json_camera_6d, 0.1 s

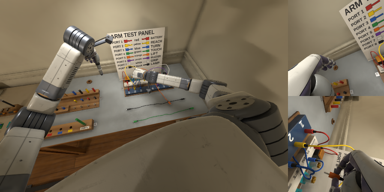R -48 -173 825, -3 -32 95, -100 -6 -5, 2, tips 18 34 106, 18 57 108, 7 45 63, -11 43 56, -22 41 51. L -255 -166 565, 0 54 84, 46 75 -48, 96, tips 15 12 123, 21 -106 124, 4 -106 125, -13 -107 122, -28 -104 102. Base. Camera 741, 0 -54 -84
{"right": {"position": [-0.048, -0.173, 0.825], "rotation": [-0.071, 0.945, 0.320, -0.997, -0.057, -0.054], "gripper": 0.002, "thumb": [0.018, 0.034, 0.106], "index": [0.018, 0.057, 0.108], "middle": [0.007, 0.045, 0.063], "ring": [-0.011, 0.043, 0.056], "little": [-0.022, 0.041, 0.051]}, "left": {"position": [-0.255, -0.166, 0.565], "rotation": [0.885, -0.391, 0.251, 0.465, 0.745, -0.478], "gripper": 0.096, "thumb": [0.015, 0.012, 0.123], "index": [0.021, -0.106, 0.124], "middle": [0.004, -0.106, 0.125], "ring": [-0.013, -0.107, 0.122], "little": [-0.028, -0.104, 0.102]}, "base": [0.000, 0.000, 0.000]}

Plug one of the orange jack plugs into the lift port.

{"right": {"position": [-0.049, -0.180, 0.859], "rotation": [0.004, 0.906, 0.424, -0.994, 0.049, -0.096], "gripper": 0.000, "thumb": [0.018, 0.040, 0.104], "index": [0.020, 0.051, 0.105], "middle": [0.007, 0.045, 0.063], "ring": [-0.011, 0.043, 0.056], "little": [-0.021, 0.041, 0.052]}, "left": {"position": [-0.256, -0.166, 0.565], "rotation": [0.885, -0.391, 0.251, 0.465, 0.745, -0.478], "gripper": 0.096, "thumb": [0.015, 0.012, 0.123], "index": [0.021, -0.106, 0.124], "middle": [0.004, -0.106, 0.125], "ring": [-0.013, -0.107, 0.122], "little": [-0.028, -0.104, 0.102]}, "base": [0.000, 0.000, 0.000]}
